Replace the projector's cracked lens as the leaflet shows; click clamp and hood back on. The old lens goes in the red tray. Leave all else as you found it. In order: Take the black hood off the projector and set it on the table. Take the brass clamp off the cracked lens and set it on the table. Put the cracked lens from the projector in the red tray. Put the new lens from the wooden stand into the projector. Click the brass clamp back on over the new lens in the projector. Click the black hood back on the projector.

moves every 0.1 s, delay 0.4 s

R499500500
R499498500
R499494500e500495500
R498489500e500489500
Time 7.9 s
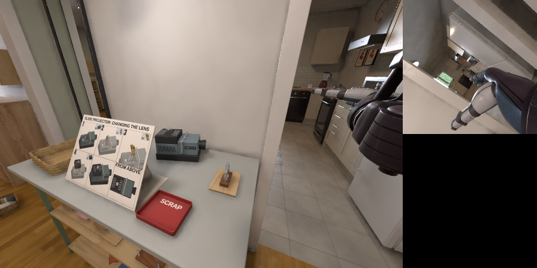C522 R573506332485488598599506515081t513490603i518589604m503589605r489590602l476588586e604522241 E517522

R498483499e501483500
R498479499e501479499
R499474500e500476499
R499471500e499475499
R499473500e500476499
R499474500e500477499
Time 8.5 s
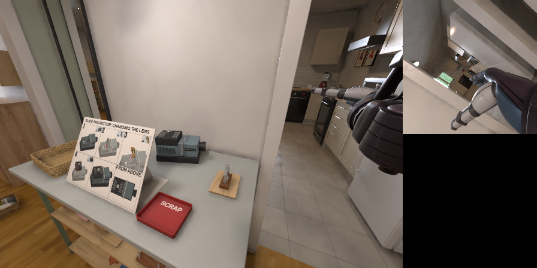C522 R573506332485488598599506515081t513490603i518589604m503589605r489590602l476588586e604522241 E517522

R499477500e500478500
R498477500e500478500
R498477499e501478500
R498475499e501477499
R499477500e501477499
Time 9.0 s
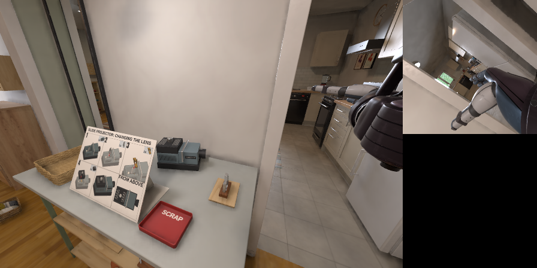C522 R573505332485488598599506515081t513490603i518589604m503589605r489590602l476588586e603521241 E517522

R499478500e500478499
R499478500e501479500
R498476500e500477500
R498476500e500477500
R498477500e500477499
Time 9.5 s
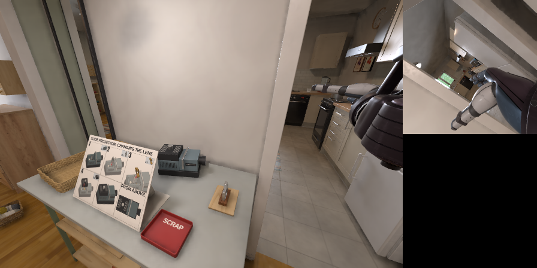C522 R573505332485488598599506515081t513490603i518589604m503589605r489590602l476588586e603521241 E517522

R499479499e501479499
R499479499e501479499
R499477500e501479500
R498477500e500478500
R498479500e501479500
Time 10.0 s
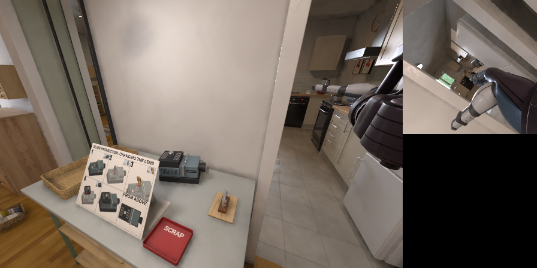C522 R573504333485488598599506515081t513490603i518589604m503589605r489590602l476588586e603521241 E517522

R498482500e501479499
R499486500e502483500
hold
hold
hold
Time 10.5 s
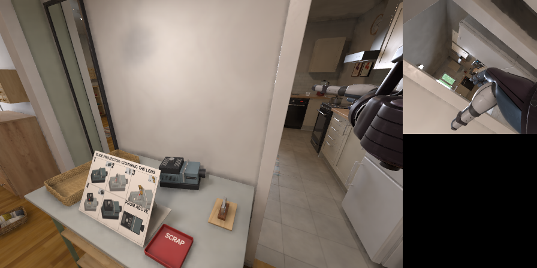C522 R573505332485488598599506515081t513490603i518589604m503589605r489590602l476588586e603521241 E517522

hold
R498498499
hold
B500501501
B503508510
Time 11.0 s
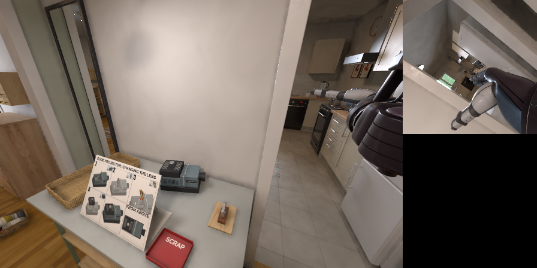C522 R573507333486488598599506515081t513490603i518589604m503589605r489590602l476588586e604522241 E517522

B508520526
B513533542
B516544556
B518551565
B519555569
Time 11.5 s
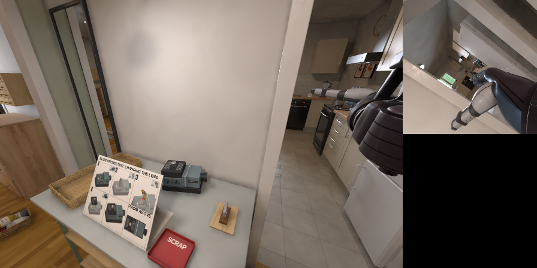C521 R573506332485488598599506515081t513490603i518589604m503589605r489590602l476588586e603522241 E517522

B518554567
B516549561
B513539550
B510527536
B505513518
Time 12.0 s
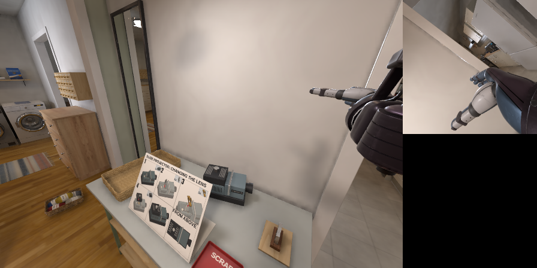C522 R572506333485488598599506515081t513490603i518589604m503590605r489590602l476588586e606522237 E517522

B505507510
B511511518
B520522535
B528533551
B535541563
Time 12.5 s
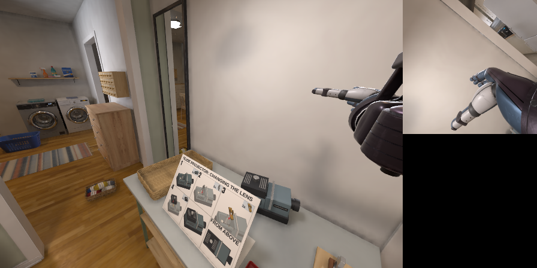C522 R573506332486488598599505515081t513490603i518589604m503590605r489590602l476588586e605522240 E517522

B537544567
B537544567
B534541563
B529534554
B522524540
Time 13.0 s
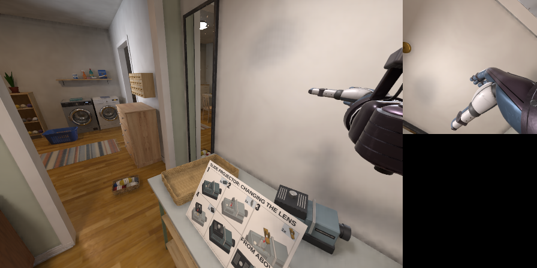C522 R572506333485489598599505515081t513490603i518589604m503590605r489590602l476588586e605522236 E517522

B513514523
hold
hold
hold
hold
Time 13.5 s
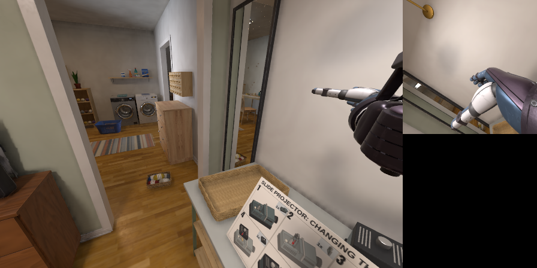C522 R573506332486489598599505515081t513490603i518589604m503590605r489590602l476588586e606522237 E517522

hold
hold
hold
hold
E494502
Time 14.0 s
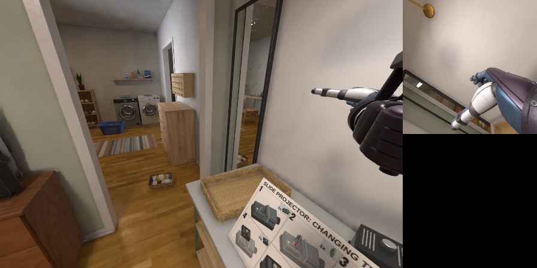C522 R573506332485488598599506515081t513490603i518589604m503590605r489590602l476588586e604522242 E517522

E475510
E444522
E410536
E381547
E361555
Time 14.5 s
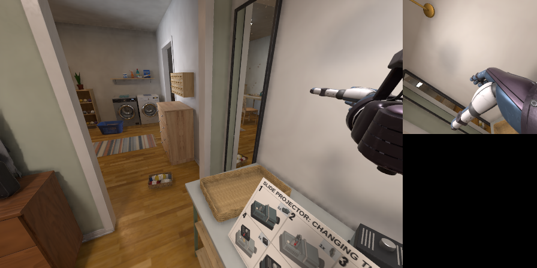C522 R572506333484488598598506516081t513490603i518589604m503590605r489590602l476588586e603522243 E516522

E353559
E358557
E376549
E404538
E441523
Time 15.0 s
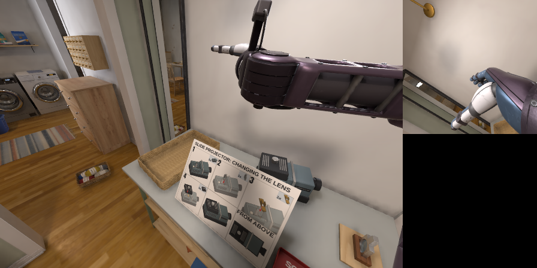C534 R507501356436488576576506564081t513490603i518589604m503590605r489590602l476588586e581517295 E485534

hold
hold
hold
hold
hold
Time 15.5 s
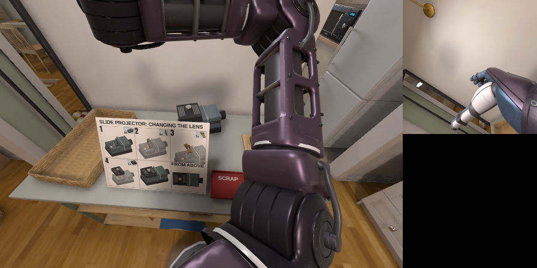C547 R439497343406488532531506595081t513490603i518589604m503590605r489590602l476588586e534513330 E453547

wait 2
Rr500499500
Ri501500500r500485501l500495502
Ri502500500m501500500r501459492l502472506
Rm502500500r502447467l506450491
Rr502462457l506452467
Rl502474462
Rr501498485l501494475
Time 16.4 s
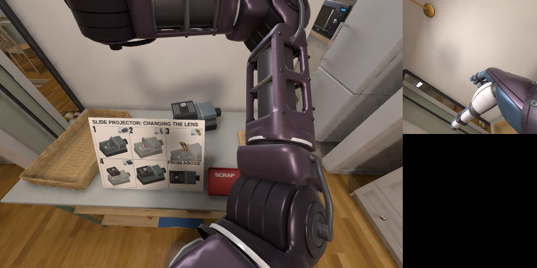C547 R437497342405488529529506596081t513490603i518589604m503590605r490581603l477584588e532513331 E452547

Rr500499494l501501489
Rr500500495
R499501498
R497504498498499499500
R495508498495497498500
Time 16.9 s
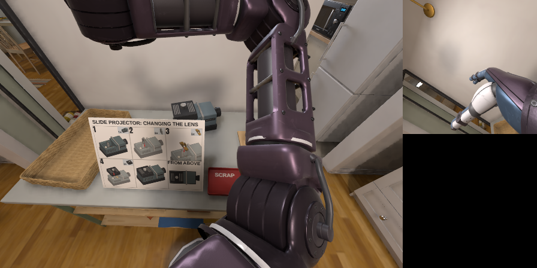C547 R437497342405488530529506596081t513489603i520589604m505590605r492534560l482532554e532513331 E452547

R492513498492495496500
R490518497490493495500
R488523495487491494500
R487527492483489494500
R486530489480487494500
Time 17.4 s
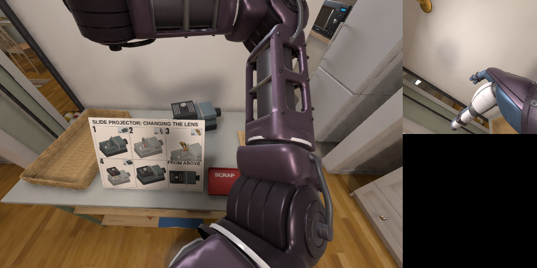C547 R436499342404491528527509596081t513489603i520589604m505590605r492534555l482533550e532513331 E452547

R485531484477485495500
R486531480475483496500
R487530475471482497500
R488525471469481498500
R490519466466481501500
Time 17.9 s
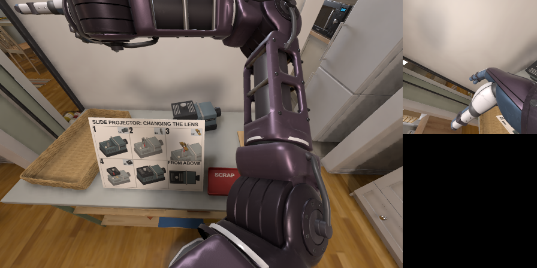C547 R429512338401506510512534593081t513489603i520589604m505590605r492534555l482533550e531516333 E452547

R491511464463481504500
R494501465459481507500e503515505
R496490470457483510500e504516505
R498479476455486513500e505517505
R500471486453489515500e504519505
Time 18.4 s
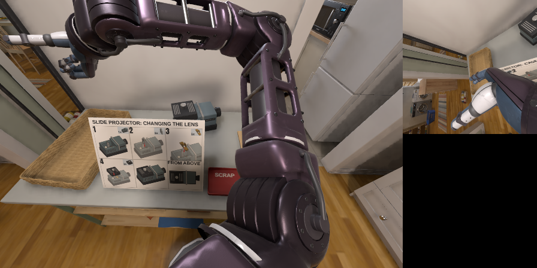C547 R424524324403503476487576563081t513489603i520589604m505590605r492534555l482533550e531522336 E452547

R502464499451493517500e506520505
R504461515450498518500e506519504
R505461531449502518500e506520504
R507466546448507517500e506520503
R509476560447511515500e508522503
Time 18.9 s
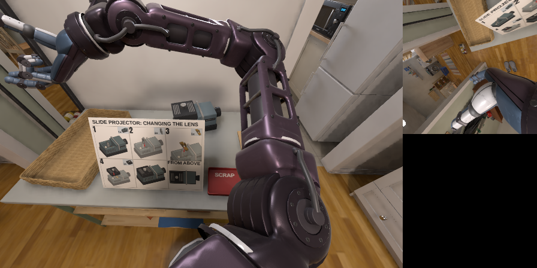C547 R423514313414460467461592490081t513489603i520589604m505590605r492534555l482533550e532530338 E452547

R512488570447514513500e508520502
R515503577447517510500e509518501
R517519579448519506500e508519501
R520535578450520501500e509518500
R524549572453521497500e511517499
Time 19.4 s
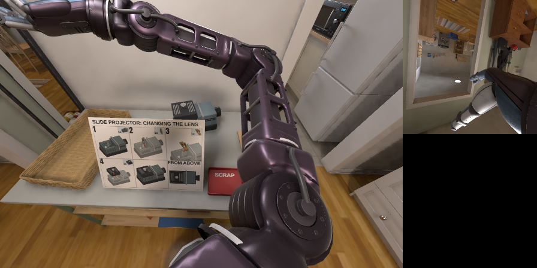C547 R427498337431433527436539433081t513489603i520589604m505589605r492534555l482533550e535539340 E452547

R527559564457520493500e512515498
R531566555460518490500e513514498
R533568542463515487500e513514497
R533567529465512486500e512512496
R532565517467508485500e513511496
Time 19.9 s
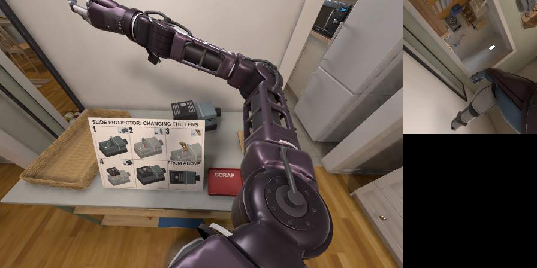C547 R439515377455481587415482451081t513489603i520589604m505589605r492534555l482533550e539547340 E452547

R531561508469505486500e512509496
R529555499471502487500e511510496
R527547493473499488500e511506496
R524539488476497490500e510506496
R522532487479496492500
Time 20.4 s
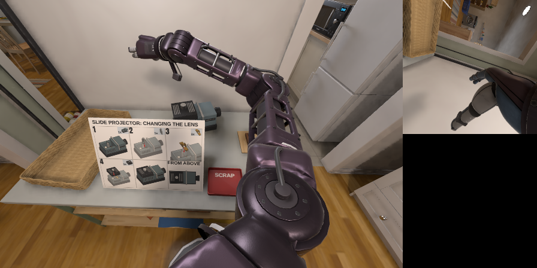C547 R456551394477543587403483483081t513489603i520589604m505589605r492534555l482533550e545554338 E452547

R521527488482495492500
R520522489485495493500
R519517491488495494500
R517513493491495495500e506503497
R514509495494495496500e504503498
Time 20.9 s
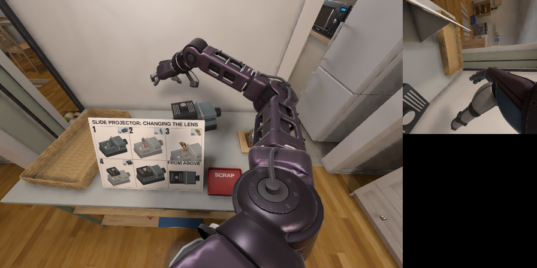C547 R469574389485578561401493484081t513489603i520589604m505589605r492534555l482533550e551557336 E452547

R509506496496497498500e502504499
R505503498498498499500e502502499
hold
hold
hold
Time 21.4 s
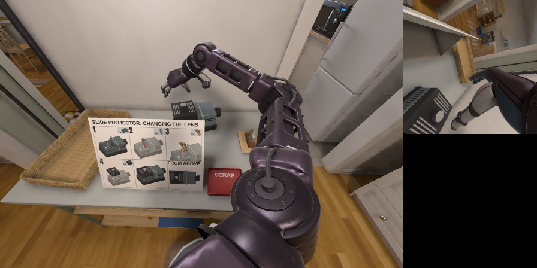C547 R477581386488588546403499476081t513489603i520589604m505589605r492534555l482533550e554558335 E452547

R500499498
Rt500501500i500499500m500499500
R499504504t500512501i500485501m500488500
R497511512t500511501
R494520521t500514501i500487500m500488500
R493527528t500505500i500496500m500495500
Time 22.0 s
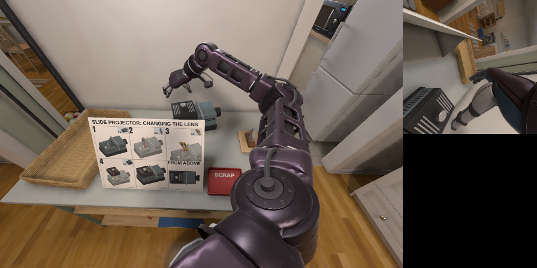C547 R478582385488589544403499475081t513489603i520589604m505589605r492534555l482533550e554558335 E452547

R493529530500500499500t500505500i500498500m500495500
R493527528t500505500i500497500m500498500
R494521523t500514500i500492500m500494500r500500498l500501498
R496516517t500505500i500497500m500497500r500500499l500501500
R498510511t500497500i500502500m500499500r500500501l500500501
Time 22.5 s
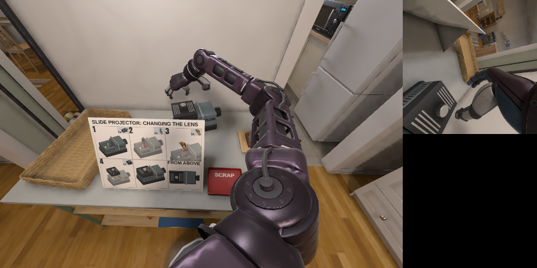C547 R476590395487589544403499475058t513504605i520573605m505576605r492534555l482533550e549561336 E452547

R499504504500501500500r500500501l500500501
Rt500495500
hold
hold
hold
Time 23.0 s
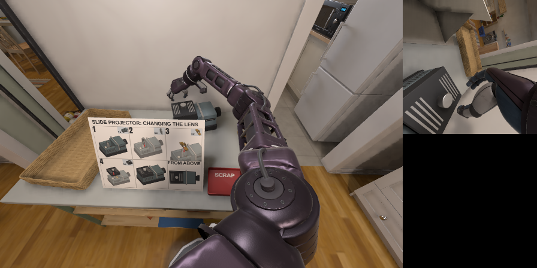C547 R474600404488589544403499475048t513510605i520570605m505571605r492534555l482533550e537566339 E452547

R500499499
hold
R504503498501500500500
R511510496
R513518496
R508523497
R503523499
R500520499501501500500
